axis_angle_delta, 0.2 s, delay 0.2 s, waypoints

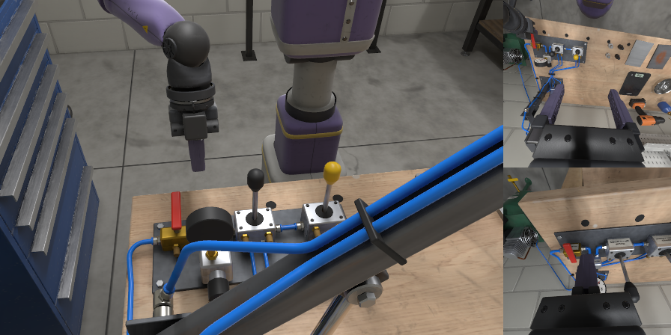R 333 -278 987, 32 0 -95, -4 100 -1, 0. L 359 -44 1326, 0 0 -100, 0 100 0, 68. Camera 826 -272 1445, -71 11 -69, 14 99 1

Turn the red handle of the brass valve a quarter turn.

right position: 2.6 -1.3 -4.8; rotation: 0.26 -0.52 -0.81 2.5
left position: 0.0 0.0 0.0; rotation: -0.78 -0.62 -0.09 0.1
